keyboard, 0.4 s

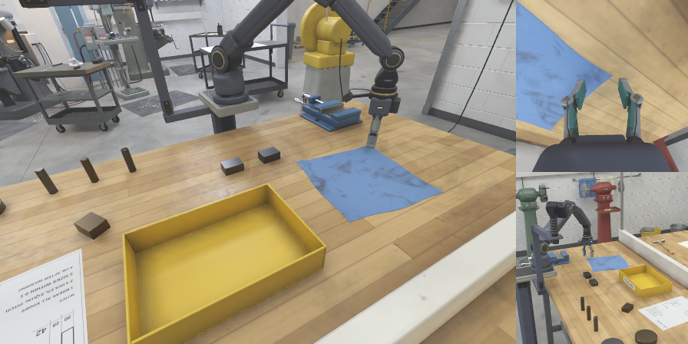R 333 354 680, -1 100 -1, 45 1 89, 55. Camera 386, -3 56 83, 100 5 0

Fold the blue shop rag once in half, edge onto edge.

> a2 f3 s1
